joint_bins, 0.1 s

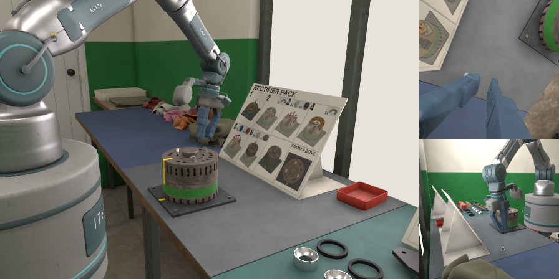R joints -48 54 79 4 61 -78, 418 460 103, -20 -13 -97, -81 -54 23, 17. Torso joints 255. Camera 328 -632 399, 10 96 -27, 99 -11 0

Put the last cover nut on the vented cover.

127 132 124 126 129 120 47 128
